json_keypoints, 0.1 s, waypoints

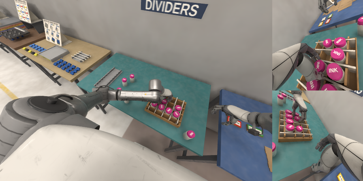R 517 -363 172, 0 0 -100, 77 63 0, 55, tips 13 15 134, 26 86 136, 7 87 135, -11 43 71. L 550 -29 93, 0 -1 -100, -63 78 -1, 46, tips 13 -19 134, 26 -80 135, 7 -81 136, -11 -46 60. Base. Camera 123 28 734, 54 24 -80, 41 -91 0
{"right": {"points": [516.6, -363.2, 292.0, 487.7, -386.7, 171.9, 545.7, -339.1, 172.0], "thumb": [12.8, 15.1, 134.0], "index": [25.5, 86.0, 135.8], "middle": [7.0, 86.6, 135.4], "ring": [-10.7, 43.4, 70.9]}, "left": {"points": [550.1, -27.8, 213.5, 529.1, -3.6, 93.2, 570.4, -54.6, 93.7], "thumb": [13.3, -18.5, 134.0], "index": [26.5, -79.7, 135.4], "middle": [6.6, -81.1, 135.6], "ring": [-11.0, -46.3, 60.2]}, "base": [0.0, 0.0, 0.000]}

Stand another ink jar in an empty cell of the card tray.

{"right": {"points": [516.5, -362.7, 292.3, 487.6, -386.0, 172.3, 545.5, -338.7, 172.4], "thumb": [13.2, 15.1, 134.0], "index": [25.6, 86.5, 135.8], "middle": [7.0, 85.8, 135.4], "ring": [-11.2, 43.3, 70.3]}, "left": {"points": [548.9, -28.6, 238.7, 524.3, 0.1, 118.4, 572.9, -60.0, 119.0], "thumb": [12.5, -13.6, 134.0], "index": [25.5, -86.5, 135.4], "middle": [6.6, -86.9, 135.6], "ring": [-11.0, -43.7, 67.0]}, "base": [-0.5, 0.7, 0.000]}
